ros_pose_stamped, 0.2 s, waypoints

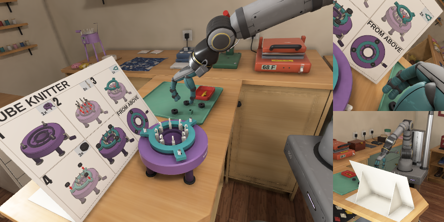R 501 -65 148, 0 0 -100, 91 -42 0, 38, tips 13 14 104, 17 65 106, 4 65 105. Base. Camera 419 448 425, 23 -82 -52, -97 -20 -11
pose: {position: {x: 0.5012, y: -0.0648, z: 0.1476}, orientation: {x: -0.842, y: -0.540, z: 0.000, w: 0.003}}
gripper: {position: 0.0383}
thumb: {thumb_x: 0.0128, thumb_y: 0.0136, thumb_z: 0.1041}
index: {index_x: 0.0175, index_y: 0.0645, index_z: 0.1056}
middle: {middle_x: 0.0035, middle_y: 0.0645, middle_z: 0.1051}
base: {forward: 0.0000, left: 0.0000, turn_left: 0.000}

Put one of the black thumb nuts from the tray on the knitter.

pose: {position: {x: 0.5256, y: -0.1151, z: 0.1339}, orientation: {x: -0.807, y: -0.591, z: 0.000, w: -0.003}}
gripper: {position: 0.0385}
thumb: {thumb_x: 0.0131, thumb_y: 0.0134, thumb_z: 0.1039}
index: {index_x: 0.0172, index_y: 0.0648, index_z: 0.1055}
base: {forward: 0.0000, left: -0.0001, turn_left: 0.000}
